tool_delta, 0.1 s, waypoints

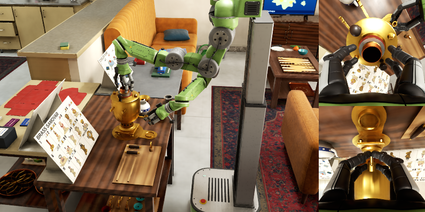R -83 998 1621, -76 61 24, -30 0 -95, 0, tips 18 -7 145, 18 6 144, -18 15 146, -18 -17 147. L -213 808 1665, 1 100 0, 61 0 -79, 72, tips 18 44 146, 18 -44 147, -18 -44 147, -18 44 147. Base. Camera 1111, -1 49 87, 100 2 0

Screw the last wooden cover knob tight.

R500500498499500500500t499503499i500492496m500480491r500523490 L500499519500499500501t500499500i500500500m500500500r500500500 B500500500
